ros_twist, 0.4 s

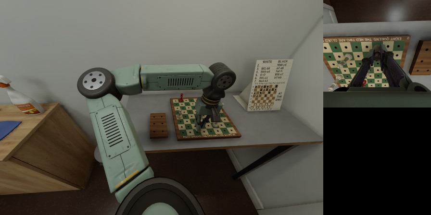R 548 -194 81, 0 0 -100, 0 100 0, 14. Base. Camera 239 -2 487, 73 -2 -68, -3 -100 0

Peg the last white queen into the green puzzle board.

twist: {linear: {x: 0.000, y: 0.000, z: -0.011}, angular: {x: 0.00, y: 0.00, z: 0.00}}
gripper: {position: 0.009}
cmd_vel: {linear: {x: 0.000, y: 0.000}, angular: {z: 0.000}}
